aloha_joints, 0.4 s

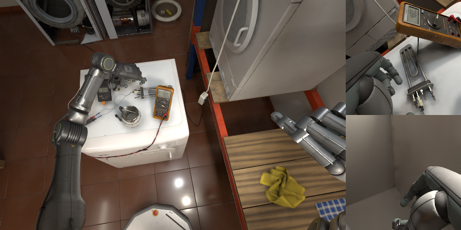R joints 76 17 98 97 -65 -44, 578 60 663, 30 88 -36, -51 47 72, 14, tips 18 33 148, 18 79 149, 7 52 88, -12 48 78, -25 47 71. L joints 34 55 65 69 -83 -48, 680 631 95, -3 14 -99, -79 60 11, 40, tips 18 -16 139, 18 -95 140, 8 -52 88, -12 -48 78, -25 -47 71. Torso joints 751. Camera 372 153 965, 31 22 -93, 59 -81 1
[0.590, 0.968, 1.137, 1.196, -1.442, -0.846, 0.35, 0.018, -0.016, 0.139, 0.018, -0.095, 0.140, 0.008, -0.052, 0.088, -0.012, -0.048, 0.078, -0.025, -0.047, 0.071, 1.326, 0.300, 1.718, 1.691, -1.136, -0.773, 0.12, 0.018, 0.033, 0.148, 0.018, 0.079, 0.149, 0.007, 0.052, 0.088, -0.012, 0.048, 0.078, -0.025, 0.047, 0.071, 0.751]

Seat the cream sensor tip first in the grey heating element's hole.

[0.661, 0.941, 0.854, 1.395, -1.454, -1.188, 0.35, 0.017, -0.017, 0.139, 0.018, -0.094, 0.139, 0.007, -0.052, 0.088, -0.012, -0.048, 0.078, -0.026, -0.047, 0.070, 1.326, 0.301, 1.719, 1.691, -1.136, -0.772, 0.12, 0.018, 0.034, 0.148, 0.018, 0.078, 0.149, 0.008, 0.052, 0.088, -0.012, 0.048, 0.078, -0.026, 0.046, 0.070, 0.751]
